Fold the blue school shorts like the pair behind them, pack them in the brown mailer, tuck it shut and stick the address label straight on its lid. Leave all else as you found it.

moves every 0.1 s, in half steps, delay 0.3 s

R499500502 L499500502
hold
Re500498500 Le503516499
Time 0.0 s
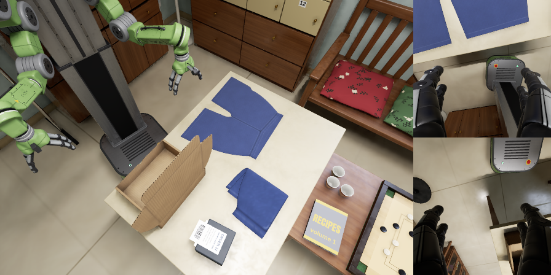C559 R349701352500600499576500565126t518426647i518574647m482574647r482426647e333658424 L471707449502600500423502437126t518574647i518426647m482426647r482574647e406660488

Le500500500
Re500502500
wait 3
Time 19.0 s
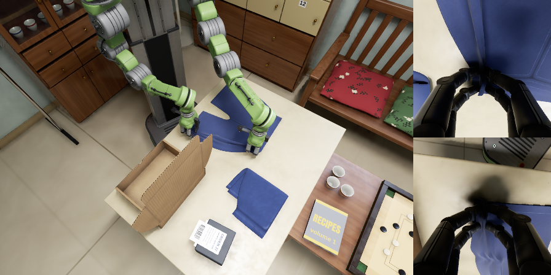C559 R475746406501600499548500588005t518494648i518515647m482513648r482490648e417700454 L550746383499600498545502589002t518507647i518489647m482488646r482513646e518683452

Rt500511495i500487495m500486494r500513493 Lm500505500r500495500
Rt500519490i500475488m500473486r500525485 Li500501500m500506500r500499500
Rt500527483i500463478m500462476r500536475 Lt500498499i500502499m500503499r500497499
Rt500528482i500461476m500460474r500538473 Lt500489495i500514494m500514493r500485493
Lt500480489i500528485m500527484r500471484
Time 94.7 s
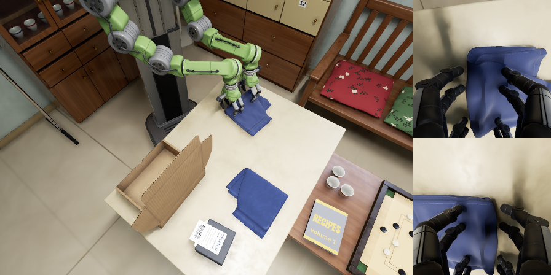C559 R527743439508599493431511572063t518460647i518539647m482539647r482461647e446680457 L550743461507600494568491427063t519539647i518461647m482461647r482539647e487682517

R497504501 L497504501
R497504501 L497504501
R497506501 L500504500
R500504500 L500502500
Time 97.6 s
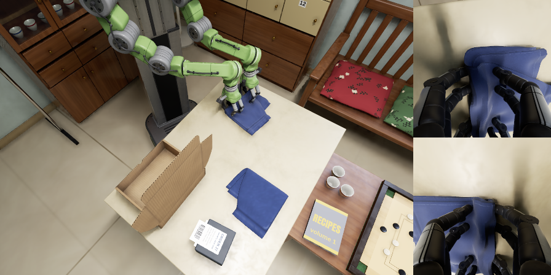C559 R527745438508599492431511572030t518478647i518523647m482525647r482469647e446680457 L551746461507600493568490427034t519524647i518475646m482475647r482531647e487683516

Rt500507499i500495500m500495500r500506500 Lt500493499i500505500m500505500
Rt500507499i500495500m500494500r500506500 L496502503t500493499i500505500m500505500r500494500
Rt500506500i500494500m500494500r500506500 Lt500493499i500505500m500506500r500494500
R495504502t500506500i500494500m500494500r500506500 L496504503t500494500i500505500m500506500r500494500
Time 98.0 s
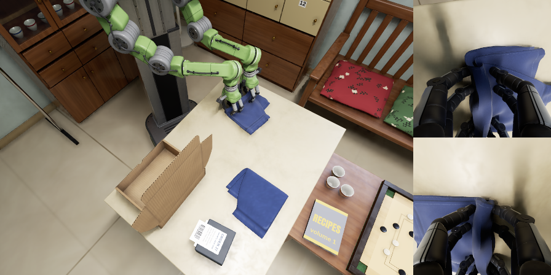C559 R527745438508599492431511572019t518484647i518518647m482519647r482472647e446680457 L551746460507600493568490427024t519518647i518478646m482480647r482528647e487683516

Rt500506499i500494499m500494499r500506499 Lt500494500i500505500m500506500r500493500
Rt500507499i500493499m500494499r500507499 Lt500494499i500506499m500506499r500493499
Rt500502499i500493499m500494499 L495504504t500493499i500506500m500507499r500492499
Ri500493499m500494500r500506500 Lt500493499i500506500m500507499r500492499
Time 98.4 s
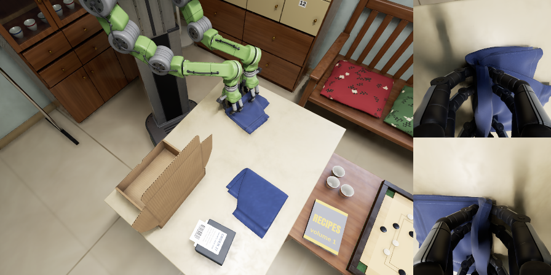C559 R527745438508599492431511572009t518489648i518514648m482514647r482476647e446680457 L551745460507600493568490427014t519512647i518483647m482485647r482526648e487683516

Ri500497499m500494500r500506500 Lt500499499
Rm500493499r500502499 Li500508499m500506499r500498499
Rm500492499 Li500508499m500507499r500499499
Rm500492499 Li500508499m500507499
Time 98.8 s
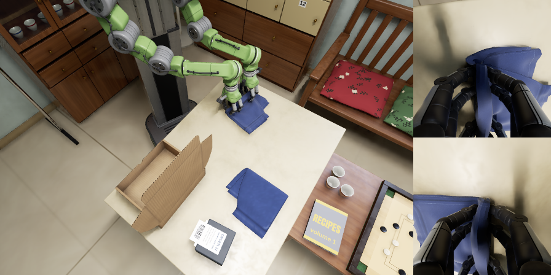C559 R527745438508599492431511572007t518489648i518512648m482510648r482478647e446680457 L551745460507600493568490427007t519509648i518486648m482490647r482522647e487683516

Rt500505498i500493497m500493497r500506498 Li500504498m500507499
Rt500515493i500479490m500480489r500521493 Lt500498499i500503498m500507499r500498499
Rt500525486i500465479m500467477r500535483 Lt500490496i500515494m500513494r500487496
Rt500532480i500458469m500460467r500542475 Lt500480490i500529484m500526484r500472489
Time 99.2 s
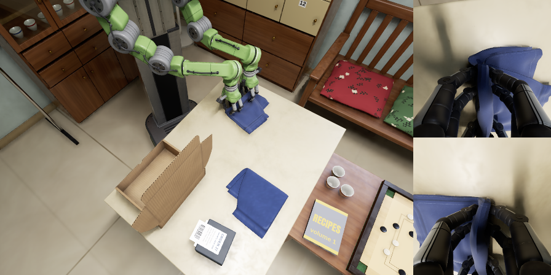C559 R527745438508599492431511572008t518489648i518512648m482506648r482477647e446680457 L551745461507600493568490427006t519511647i518490648m482493648r482524647e487683516

Lt500471482i500541472m500537471r500459478
Ri500459470m500461469 Lt500468480i500542468m500538469r500458476
Rr500539477 Lr500460477
hold
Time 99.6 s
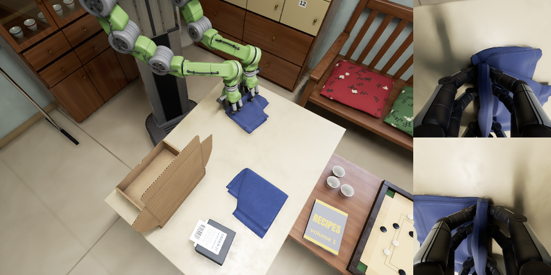C559 R527745438508599492431511572002t518491646i518509646m482504646r482483645e446680457 L551745460507600493568490427002t519510647i518492647m482498645r482519645e487683516

hold
R495502502 L496500503
R495490502e498486499 L496490503e500486500
R495474502e500468500 L496472503e500468500
R497456501e500456500 L497454501e501456498
R497444501e500454500 L497444501e501454498
R497446501e500454500 L497446501e501454498
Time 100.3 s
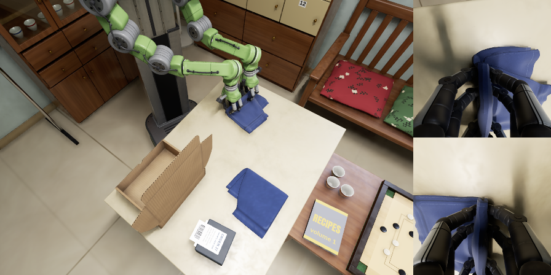C559 R527743438508599492431511572002t518490646i518509646m482504646r482483645e446679457 L551744461507600494568491427001t519510646i518493646m482498645r482518645e487682516

R497450501e500454500 L497450501e501454498
R497454501e500456500 L497454501e501456498
R498454499e500456500 L500456500e501456498
R497464501e500458500 L499464502e501458498
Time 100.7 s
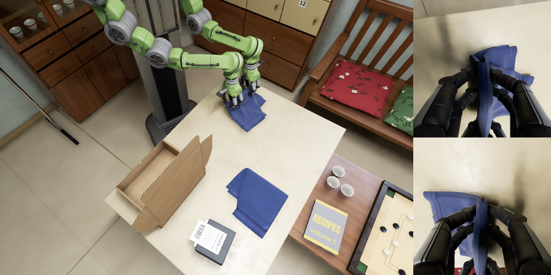C559 R527733438508599493431511572002t518490646i518509646m482504646r482483645e446670457 L551733461507600494568491427001t519510646i518493646m482498645r482518645e487673516

R497478501e500468500 L497478501e500470500
hold
hold
hold
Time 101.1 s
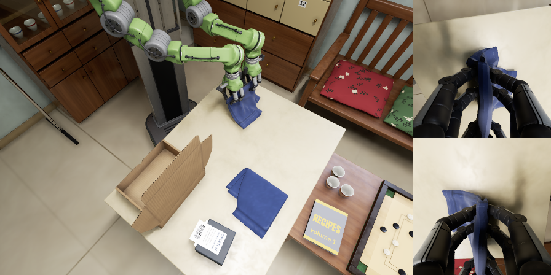C559 R527725438508599493431511572002t518490646i518509646m482504646r482483645e446661457 L551725461506600494568491427001t519510646i518493646m482498645r482518645e487664516

Lm500537471
hold
hold
hold
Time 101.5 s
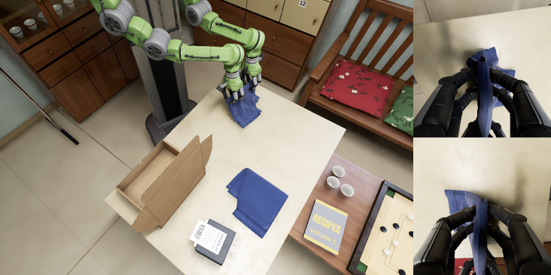C559 R527725438508599493431511572002t518490646i518509646m482504646r482483645e446659457 L551725461507600494568491427001t519510646i518493646m482498645r482518645e487662516

R499482497 L501482498
R503464495501500498500 L503466495
R506444489499500497500 L503446490498500499500
R506434485499500497500 L502434488496500498500
R505428482499500497500 L503428486
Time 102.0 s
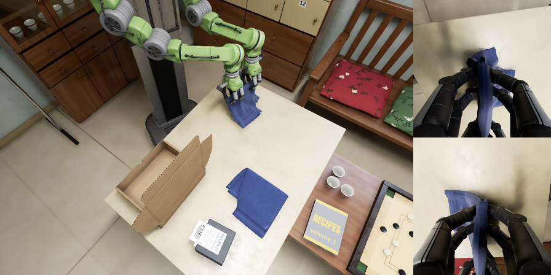C559 R527724438507599493431511572002t518490646i518509646m482504646r482483645e446659457 L551724461507600494568491427001t519510646i518493646m482498645r482518645e487662516

R500432482499500497500 L501432485498500499500
R497438485499500497500 L501440485498500499500
R493448487499502497500 L499446484
R489456487499504497500 L497454485498504499500
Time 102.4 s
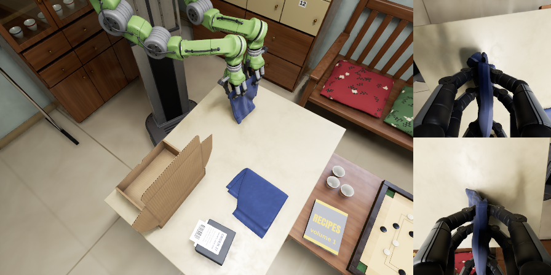C559 R529711435510599492431512571002t518490646i518509646m482504646r482483645e447656456 L552711458508599492567489427001t519510646i518493646m482498645r482518645e489659515

R484462487498506499500 L493462483497506501500
R482466483498506499500 L489466478497508501500
R478468482498506499500 L484468475500508500500
R472470476500508500500 L477470470500508500500
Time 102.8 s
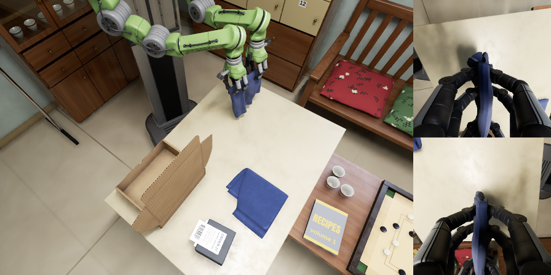C559 R528700432512599492432514572002t518490646i518509646m482504646r482483645e447654455 L552700454509599491567488427001t519510646i518493646m482499645r482518645e491655513

R468468472500508500500 L473470465498506499500m500536471
R462472469500508500500 L467474464498506499500
R459472467498508499500 L463474462497508501500
R453474461498508499500 L458476460499508502500
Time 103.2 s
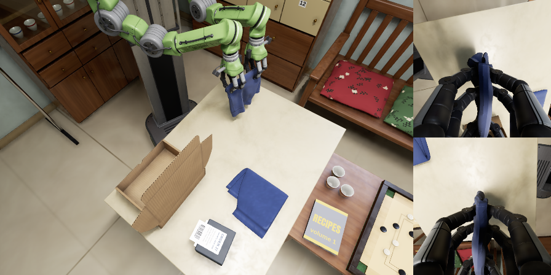C559 R524693428512599490436515575002t518490646i518509646m482504646r482483645e445652454 L550693449508599490563487423001t519510646i518493646m482499645r482518645e493653511

R450476458500506500500 L453478452500508500500
R445478455500506500500 L448480448498508499500
R441480453500508500500 L447482447498508499500
R436482450498508499500 L446482444497508501500
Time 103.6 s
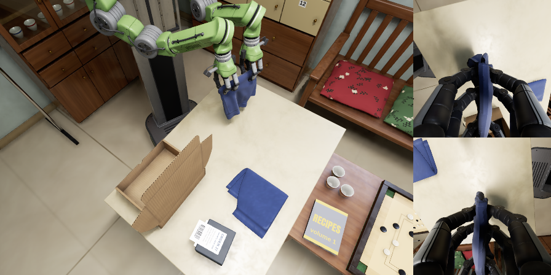C559 R516687421512599489440516578002t518490646i518509646m482504646r482483645e440652452 L543688440507599488559486420001t519510646i518493646m482499644r482518645e494650508

R435484447498508499500 L443484445499508502500
R431486446500508500500 L439486440499508502500
R428490444500508500500 L435488439498508499500
R427492441 L431490438498508499500
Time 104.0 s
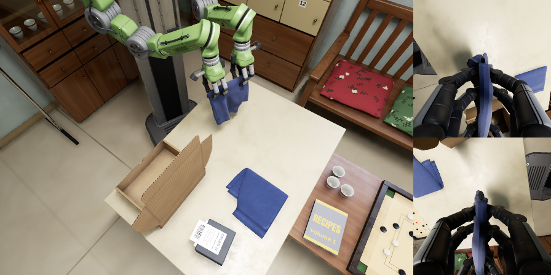C559 R504683411513598488444517581002t518490646i518509646m482504646r482483645e433652450 L532684429508599487555485418001t519510646i518493646m482499644r482518646e495648504

R432492444498506499500 L430494440497508501500
R444494457497506501500 L444496452
R460496472499504502500 L461496466
R479498489 L479498484499502502500
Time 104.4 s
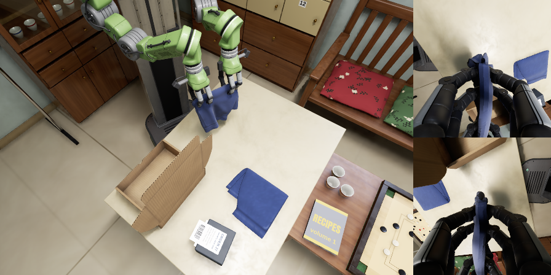C559 R490681399513598488448517584002t518490646i518509646m482504646r482483645e426652449 L519682416507599486550485415001t520510646i518493646m482500644r482518646e495646496

R492498498
R499498502497502501500 L501500503
hold
R501498503500502500500
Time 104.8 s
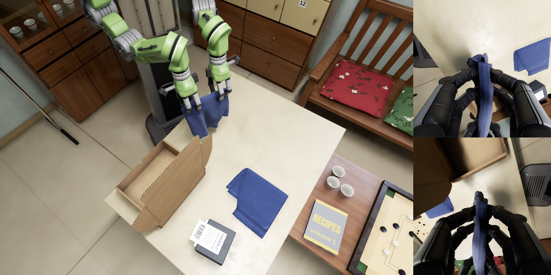C559 R481681391513598487450517585002t518490646i518509646m482504646r482483645e423651448 L510681407506599486548484414001t520510646i518493646m482500644r482519646e494644490

Lr500460476
hold
hold
R496498503
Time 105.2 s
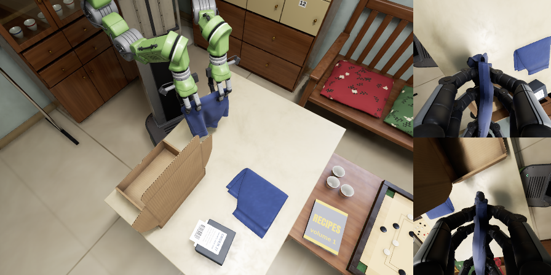C559 R481681391512598486450518585002t518490646i518509646m482504646r482483645e423651448 L510681408506599485548484414001t520510646i518493646m482500644r482519646e494644490

hold
hold
hold
hold
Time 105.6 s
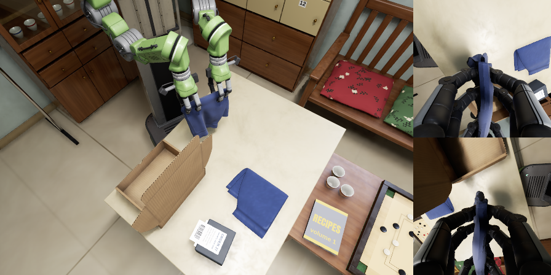C559 R481681391512598487451518585002t518490646i518509646m482504646r482483645e423651448 L510681407506599485548484414001t520510646i518493646m482500644r482519646e494644490

hold
hold
R499498502
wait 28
B500499500
B500495502
B499488505
B499481508
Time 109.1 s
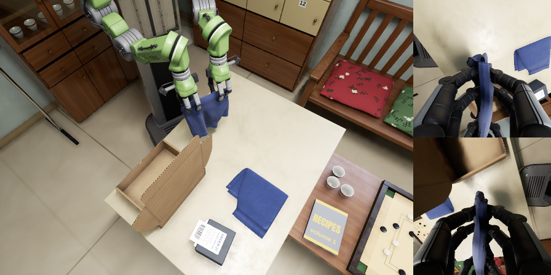C559 R481681391512598487451518585002t518490646i518509646m482504646r482483645e423651448 L510681407506599485548484414001t520510646i518493646m482500644r482519646e494644490

B498474511
B498467514
B498461517
B498456519
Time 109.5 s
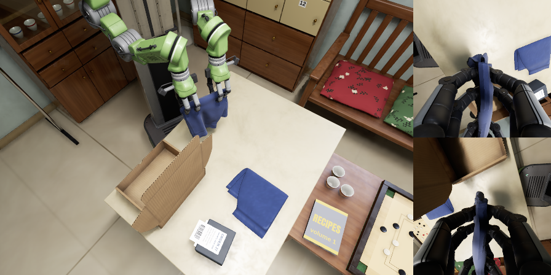C559 R480681391512598487449517584002t518490646i518509646m482504646r482483645e419651446 L509682407506599485549484414001t520510646i518493646m482500644r482519646e490644489

B498451521
B497445523
B497441525
B497438527
